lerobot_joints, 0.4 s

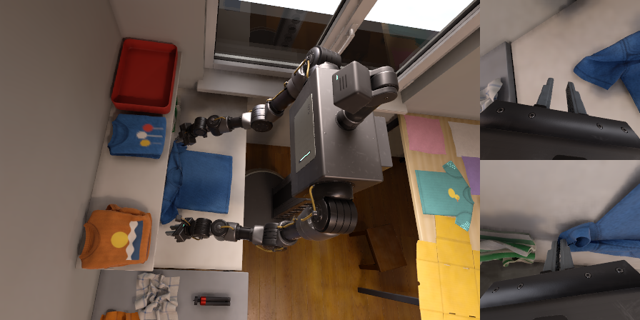R joints 16 -6 5 53 1 -33 151, 602 -207 26, 59 6 -81, -33 93 -17, 4. L joints 6 7 -10 71 3 -32 -29, 580 274 70, 71 2 -70, -44 -77 -47, 26. Torso joints 945. Base. Camera 443 387 1434, -12 -34 -93, -99 -4 14
{"right_j1.pos": 15.8, "right_j2.pos": -6.5, "right_j3.pos": 5.4, "right_j4.pos": 53.2, "right_j5.pos": 0.8, "right_j6.pos": -32.9, "right_j7.pos": 150.7, "right_grip.pos": 4, "left_j1.pos": 5.9, "left_j2.pos": 6.9, "left_j3.pos": -10.0, "left_j4.pos": 71.5, "left_j5.pos": 2.6, "left_j6.pos": -31.6, "left_j7.pos": -29.2, "left_grip.pos": 23, "t1.pos": 944.6, "forward.pos": 0.0, "left.pos": 0.0, "turn_left.pos": 0.0}

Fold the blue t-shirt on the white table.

{"right_j1.pos": 15.9, "right_j2.pos": -6.5, "right_j3.pos": 5.4, "right_j4.pos": 53.1, "right_j5.pos": 0.9, "right_j6.pos": -32.8, "right_j7.pos": 150.7, "right_grip.pos": 6, "left_j1.pos": 1.2, "left_j2.pos": 5.5, "left_j3.pos": -5.8, "left_j4.pos": 83.6, "left_j5.pos": 1.7, "left_j6.pos": -40.5, "left_j7.pos": -23.7, "left_grip.pos": 23, "t1.pos": 944.5, "forward.pos": 0.2, "left.pos": 0.0, "turn_left.pos": 0.0}
